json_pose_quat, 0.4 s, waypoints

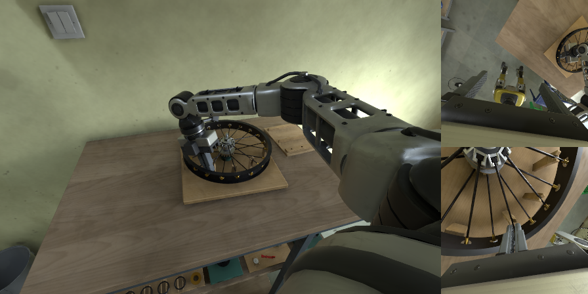R 457 -296 79, -33 -11 -94, -86 -36 35, 4. L 399 48 510, 0 0 -100, 0 -100 0, 110. Base. Head -39 39. Camera 105 -54 508, 60 -49 -63, -63 -77 0
{"right": {"position": [0.457, -0.296, 0.079], "rotation": [0.140, 0.819, -0.546, -0.110], "gripper": 0.004}, "left": {"position": [0.399, 0.048, 0.510], "rotation": [0.001, 1.000, 0.001, 0.001], "gripper": 0.110}, "base": [0.000, 0.000, 0.000], "head": [-0.686, 0.681]}

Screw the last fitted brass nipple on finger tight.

{"right": {"position": [0.453, -0.298, 0.076], "rotation": [-0.158, 0.849, -0.499, 0.072], "gripper": 0.000}, "left": {"position": [0.400, 0.048, 0.510], "rotation": [0.000, 1.000, 0.001, 0.000]}, "base": [0.000, 0.000, 0.001], "head": [-0.684, 0.680]}
